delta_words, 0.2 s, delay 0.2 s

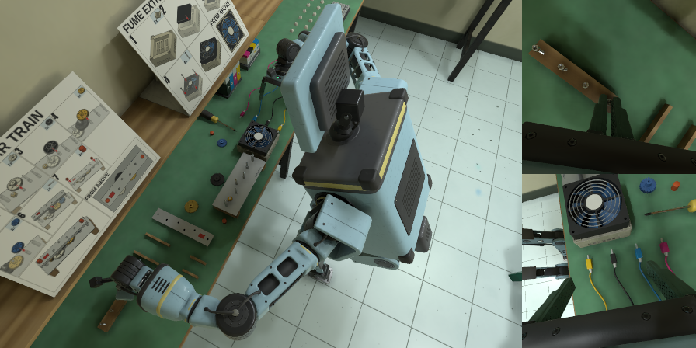R 54 988 877, -23 86 -45, -90 -1 44, 110. L -425 1047 172, -37 93 1, 2 -1 100, 8. Base. Camera 1892, 0 88 48, 100 0 0

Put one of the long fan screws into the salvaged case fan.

R right 0 L up 10 near 1 close 8 B500500500
